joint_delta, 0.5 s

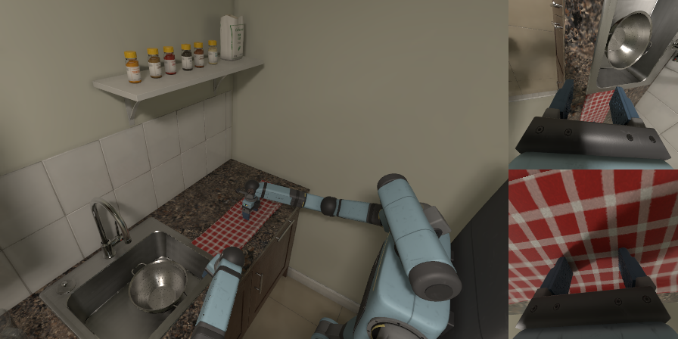R joints 56 23 -45 61 -131 97 23, 758 -294 926, 0 0 -100, 0 -100 0, 76. L joints 85 48 -87 117 63 -82 -19, 584 218 1089, 43 0 -91, 91 1 43, 60. Torso joints 350. Camera 200 655 1921, 42 -72 -54, -84 -53 6

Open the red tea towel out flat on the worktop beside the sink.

R498498498494499493498500 L500499500499500500499500
